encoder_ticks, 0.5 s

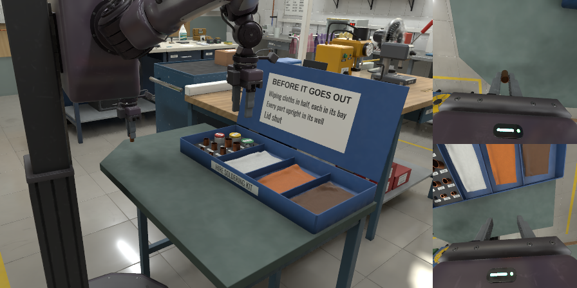R joints 127 49 -120 125 -75 19 163, 391 -193 282, -1 0 -100, 0 -100 0, 53. L joints 64 92 -111 138 -53 -33 133, 207 298 71, 3 0 -100, 13 -99 0, 16. Torso joints 784. Base. Camera -146 -984 562, 46 80 -37, 87 -49 3
3497,2600,678,3475,1194,2264,3899,53,2776,3089,790,3623,1446,1668,3562,16,784,0,0,2048

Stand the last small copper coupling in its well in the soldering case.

3497,2601,678,3477,1194,2263,3900,53,2864,2910,871,3580,1263,1751,3781,14,785,0,0,2048
